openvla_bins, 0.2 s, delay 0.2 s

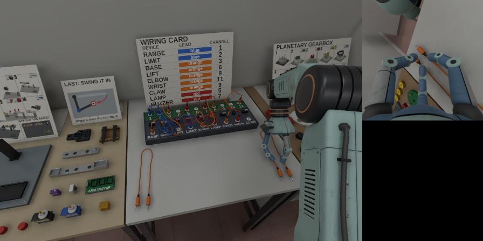R 359 136 640, 3 100 4, -2 -4 100, 26, tips 0 -21 147, 18 10 147, -18 10 146. Base. Camera 598, 0 -70 -72

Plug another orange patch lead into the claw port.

128 140 127 126 128 128 28 128 127 129 129 129 129 127 128 129 128 128 128
